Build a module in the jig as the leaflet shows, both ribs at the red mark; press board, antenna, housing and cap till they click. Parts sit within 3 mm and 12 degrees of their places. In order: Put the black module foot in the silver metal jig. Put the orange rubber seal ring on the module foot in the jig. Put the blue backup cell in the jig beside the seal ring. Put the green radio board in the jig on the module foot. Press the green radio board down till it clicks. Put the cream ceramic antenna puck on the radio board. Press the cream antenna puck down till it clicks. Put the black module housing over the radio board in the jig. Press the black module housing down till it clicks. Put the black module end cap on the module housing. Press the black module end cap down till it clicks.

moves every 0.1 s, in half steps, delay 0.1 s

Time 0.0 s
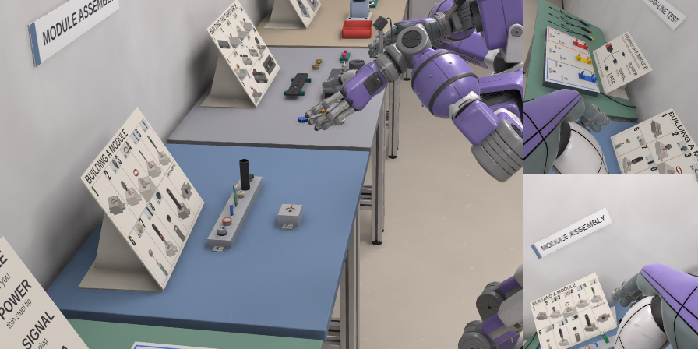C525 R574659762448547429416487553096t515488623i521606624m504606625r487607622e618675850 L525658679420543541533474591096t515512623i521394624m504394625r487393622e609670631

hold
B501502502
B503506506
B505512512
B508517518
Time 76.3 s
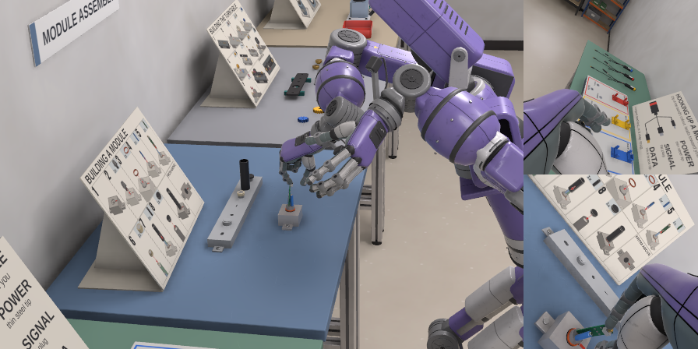C525 R512723721497595531401493512007t515530625i515562625m506544574r490540566e546662777 L517658600411543513501474596096t515512623i521394624m504394625r487393622e613670583

R501504504i499503501
R504490505i499504501
R501480504
R500474500
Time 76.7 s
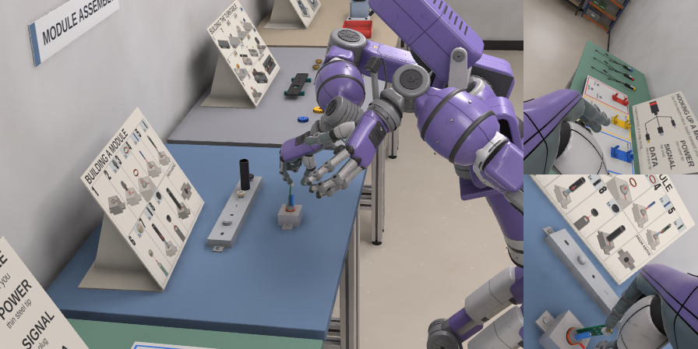C525 R512722722498595532401494511009t515530625i515564626m506544574r490540566e546661777 L517658601411543513501474596096t515512623i521394624m504394625r487393622e613670583

R500482500i500499500
hold
R500500500
hold
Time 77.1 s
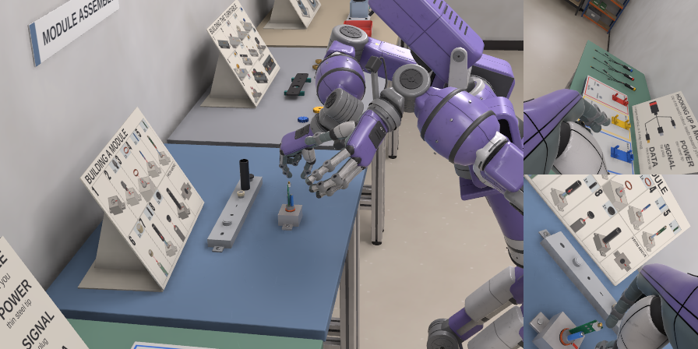C525 R512719722499595532401495512008t515530625i515564626m506544574r490540566e547660777 L517658601411543513501474596096t515512623i521394624m504394625r487393622e613670583

hold
hold
R500506500
R500514500
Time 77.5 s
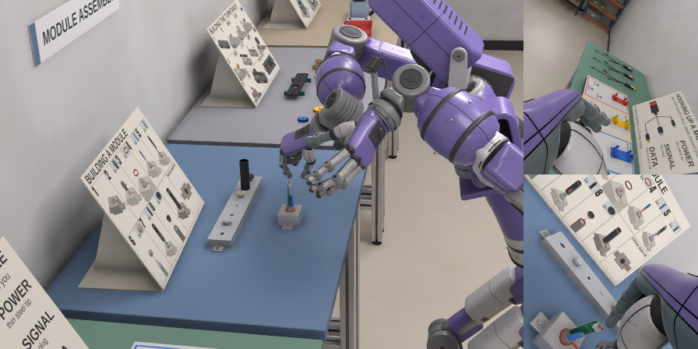C525 R512720722499595532401495512008t515530625i515564626m506544574r490540566e546660777 L517658600411543513501474596096t515512623i521394624m504394625r487393622e613670583

R500524500
R500530500
R501536502
R502542501
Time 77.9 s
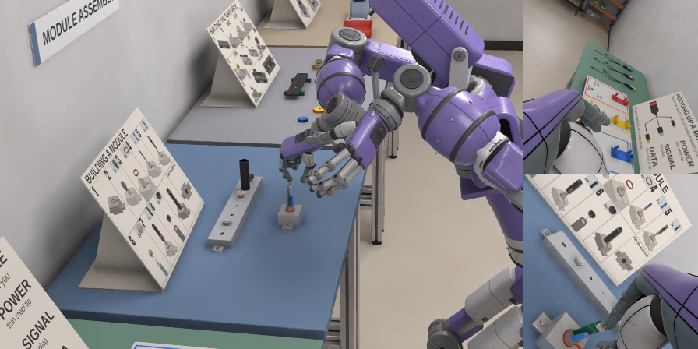C525 R511722721496595532401492512007t515530625i515562625m506544574r490540566e546661777 L518658600411543513501474596096t515512623i521394624m504394625r487393622e613670583

Ri500503501
R503536503
R504512507i500502501
R504494507i500501501
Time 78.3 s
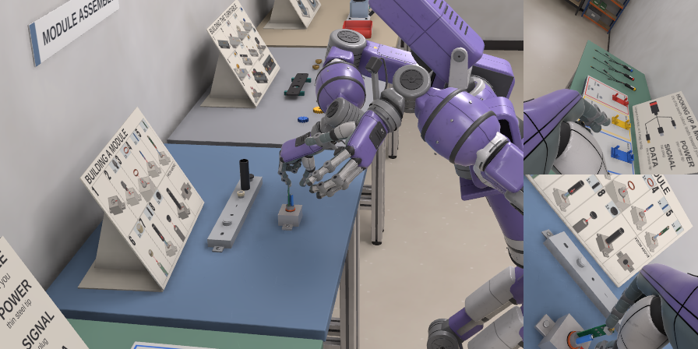C525 R512723721497595532401493511009t515530625i515565625m506544574r490540566e546662776 L517658600411543513501474596096t515512623i521394624m504394625r487393622e613670583

R502482506
R501474502
R500482500i500499500
hold
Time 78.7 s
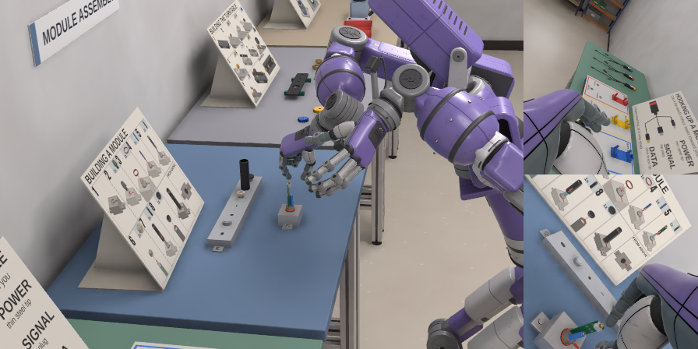C525 R512719722498595532401495512009t515530625i515565626m506544574r490540566e546660777 L517658600411543513501474596096t515512623i521394624m504394625r487393622e613670583

hold
R500500500
R498500501500498500500t500498500i500501500
R484498511502488499500t500493500i500506500
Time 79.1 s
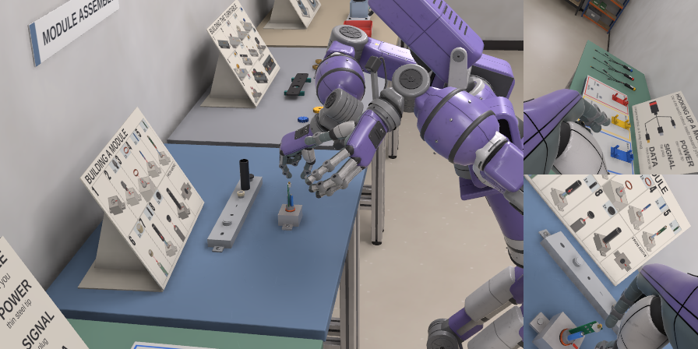C525 R511719722498595532401495509010t515529625i515565626m506544574r490540566e547660778 L517658600411543513501474596096t515512623i521394624m504394625r487393622e613670583

R467498524504480499500
R454502536504474501500
R442508543504470501500
R438516546506468498500
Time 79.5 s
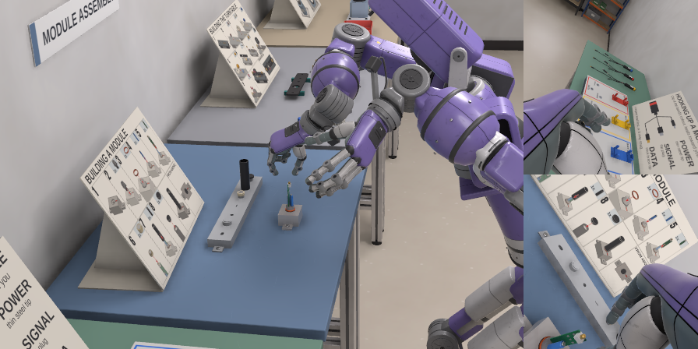C525 R502719729493594534400495492018t515523625i515570626m506544574r490540566e550661787 L517658600411543513501474596096t515512623i521394624m504394625r487393622e613670583

R438520544506468500500
R440524544504468501500
R443526543504468501500
R443534543506468500500
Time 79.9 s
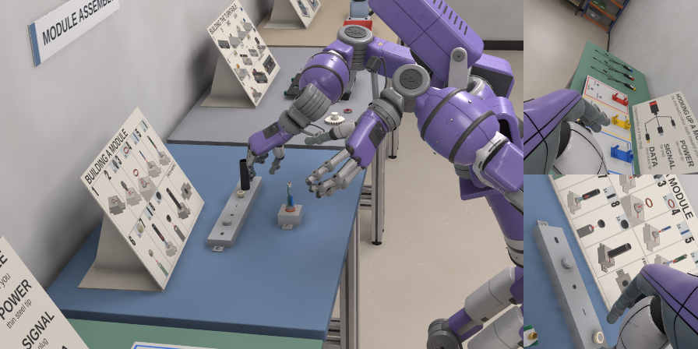C525 R487725740484592536406497465018t515523625i515570626m506544574r490540566e553666796 L517658600411543513501474596096t515512623i521394624m504394625r487393622e613670583

R446538538504468501500
R455542533504468499500
R468542526504470501500
R481532514504476501500
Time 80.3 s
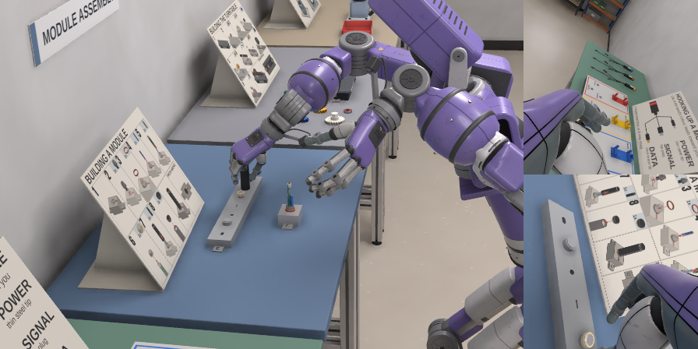C525 R478734747476590535417499444018t515523625i515570626m506544574r490540566e555671800 L517658601411543513501474596096t515512623i521394624m504394625r487393622e613670583

R490522509504482501500
R495510504
R498504501500498500500
hold
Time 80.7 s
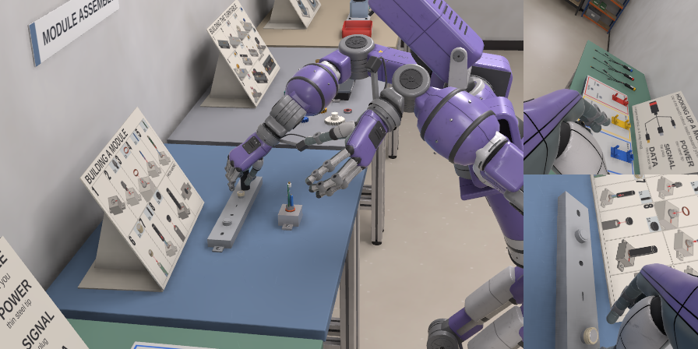C525 R477736747474590535420500440018t515523625i515570626m506544574r490540566e555673801 L517658600411543513501474596096t515512623i521394624m504394625r487393622e613670583

hold
R502512499
R500524500
R500524500
